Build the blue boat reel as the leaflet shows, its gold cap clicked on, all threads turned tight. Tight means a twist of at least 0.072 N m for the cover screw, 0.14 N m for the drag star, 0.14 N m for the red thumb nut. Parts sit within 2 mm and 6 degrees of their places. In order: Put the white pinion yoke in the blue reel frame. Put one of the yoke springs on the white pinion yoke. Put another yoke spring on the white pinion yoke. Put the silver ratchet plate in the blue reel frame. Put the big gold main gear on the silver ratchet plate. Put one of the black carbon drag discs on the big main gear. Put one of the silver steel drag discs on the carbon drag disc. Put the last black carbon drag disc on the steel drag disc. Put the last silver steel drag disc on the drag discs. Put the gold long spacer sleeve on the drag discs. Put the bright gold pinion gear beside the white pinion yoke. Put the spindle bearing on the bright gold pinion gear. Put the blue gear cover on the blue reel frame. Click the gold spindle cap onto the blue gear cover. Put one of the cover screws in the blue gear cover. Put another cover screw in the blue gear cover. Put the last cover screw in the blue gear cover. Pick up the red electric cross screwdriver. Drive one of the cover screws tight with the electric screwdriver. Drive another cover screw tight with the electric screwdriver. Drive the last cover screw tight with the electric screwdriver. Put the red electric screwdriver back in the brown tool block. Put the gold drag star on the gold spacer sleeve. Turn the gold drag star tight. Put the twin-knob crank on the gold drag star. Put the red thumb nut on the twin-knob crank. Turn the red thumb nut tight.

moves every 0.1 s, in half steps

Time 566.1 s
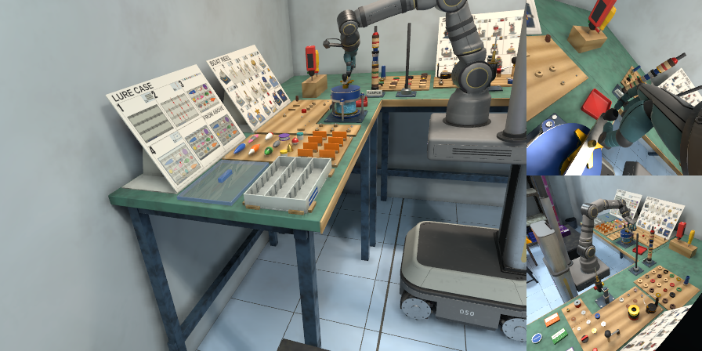C524 R581562612498600502542499591018t514518590i514560591m505536557e649505568

Rm500500505
hold
Rm500500502
hold
Rm500500501
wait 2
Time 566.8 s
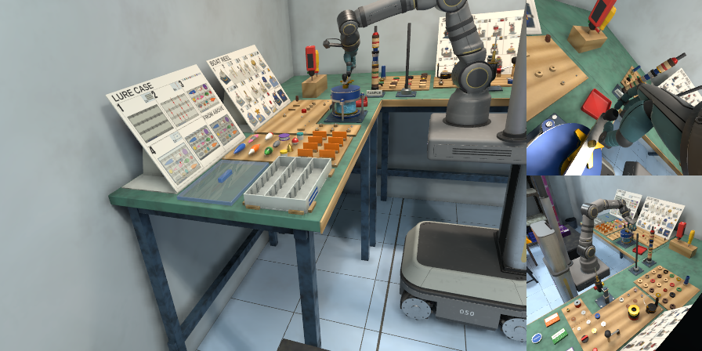C524 R581562612498600502542499591017t514519590i514560591m505537562e649505568

R488478503500488500500
R471460508500470500500
R444458514500436500500
R422472517500406500500
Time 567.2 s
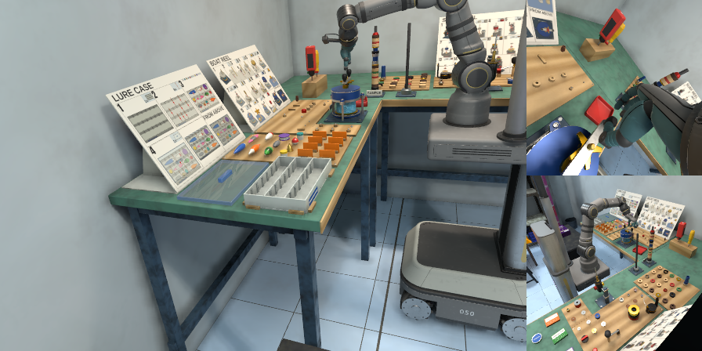C524 R576557613498600502524499597017t514519590i514560591m505537562e649505568

R408498522500384500500
R405524521500372500500
R409546519499368503500
R413562518499366503500
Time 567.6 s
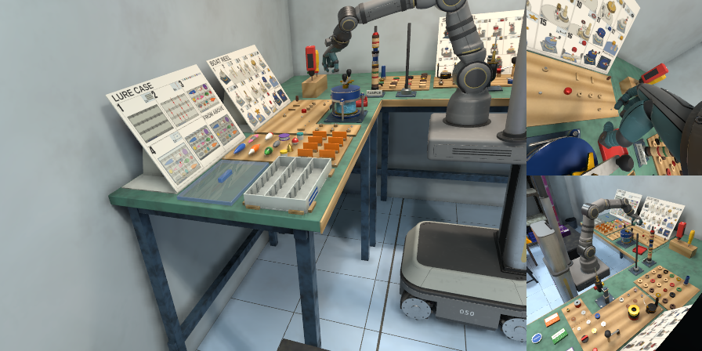C524 R560561616499600499459500591017t514519590i514560591m505537562e649505570

R419570516499366503500
R421574520501366504500
R424578520501366504500
R423578521499366506500
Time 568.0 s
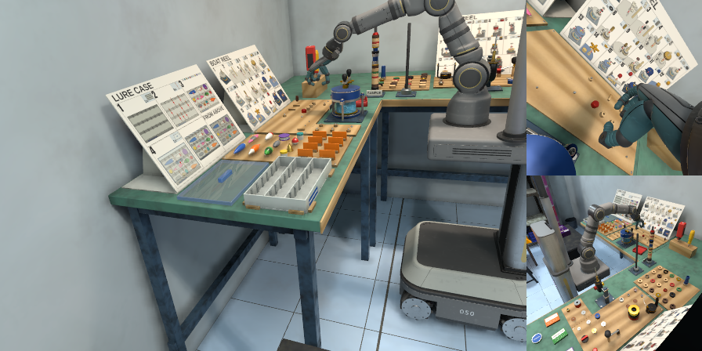C524 R547572617501600498409502542017t514519590i514560591m505537562e645508578

R424578520499366506500
R426574519497370507500
R438572518496388508500
R452566515496414508500
